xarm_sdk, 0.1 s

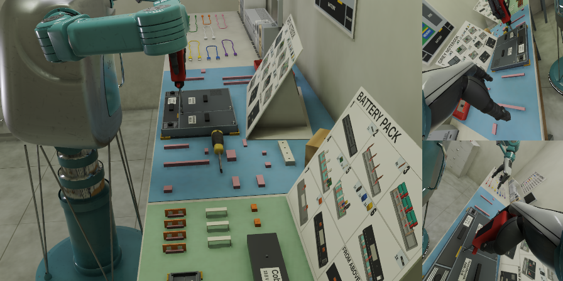R 342 -1 187, 1 9 -100, 17 98 9, 35, tips 13 14 124, 21 63 125, 4 65 126. L 322 370 169, 0 0 -100, -63 78 0, 61, tips 15 6 124, 15 -96 127, 6 -43 74. Base. Camera 402 -1372 624, 2 89 -45, 100 -4 -5
right.set_servo_cartesian([342.3, -1.2, 187.0, 174.9, -0.2, 170.4])
right.set_gripper_position(314)
right.move_thumb(12.9, 13.6, 124.1)
right.move_index(21.1, 63.3, 125.5)
right.move_middle(3.6, 64.8, 125.6)
left.set_servo_cartesian([322.5, 369.8, 168.8, -180.0, -0.1, -141.2])
left.set_gripper_position(536)
left.move_thumb(14.9, 6.0, 124.3)
left.move_index(15.3, -95.5, 126.7)
left.move_middle(6.2, -43.4, 74.2)
base.move(0.0, 0.0, 0.0)

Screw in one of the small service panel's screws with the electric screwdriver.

right.set_servo_cartesian([343.4, -2.6, 181.9, 175.1, 0.0, 170.2])
right.set_gripper_position(180)
right.move_thumb(17.5, 57.2, 110.3)
right.move_index(19.7, 35.0, 112.4)
right.move_middle(4.5, 48.1, 118.2)
left.set_servo_cartesian([323.0, 369.6, 168.7, -180.1, -0.1, -141.2])
left.set_gripper_position(537)
left.move_index(14.9, -99.1, 125.5)
left.move_middle(6.2, -43.3, 74.3)
base.move(-0.1, 0.1, 0.0)
